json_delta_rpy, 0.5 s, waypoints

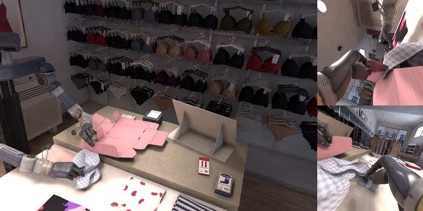R 756 -165 20, 39 56 -73, 84 11 53, 0, tips 9 48 122, 21 41 122, 4 60 130, -10 43 56, -22 42 51. L 704 -22 92, 84 -21 -50, -15 80 -58, 0, tips 6 -44 122, 18 -50 125, 6 -57 126, -10 -43 56, -22 -42 51. Base. Camera 1460 -783 820, -40 82 -41, 88 46 7

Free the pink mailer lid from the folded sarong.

{"right": {"position": {"x": -0.4, "y": -15.1, "z": -0.1}, "rotation": {"roll": 0.0, "pitch": 0.0, "yaw": -0.1}, "thumb": {"thumb_x": 7.0, "thumb_y": 13.5, "thumb_z": -5.3}, "index": {"index_x": -0.8, "index_y": -3.1, "index_z": -1.3}, "middle": {"middle_x": 1.0, "middle_y": -21.6, "middle_z": -10.6}, "ring": {"ring_x": -0.1, "ring_y": 0.2, "ring_z": -0.2}, "little": {"little_x": 0.4, "little_y": 0.0, "little_z": 0.0}}, "left": {"position": {"x": -0.1, "y": -19.4, "z": -17.3}, "rotation": {"roll": 14.7, "pitch": 1.2, "yaw": 0.2}, "thumb": {"thumb_x": 22.2, "thumb_y": -24.9, "thumb_z": -12.0}, "index": {"index_x": 2.0, "index_y": 12.9, "index_z": -5.9}, "middle": {"middle_x": -1.0, "middle_y": 21.0, "middle_z": -14.0}, "ring": {"ring_x": -0.1, "ring_y": -0.1, "ring_z": -0.1}, "little": {"little_x": 0.2, "little_y": 0.0, "little_z": -0.1}}}
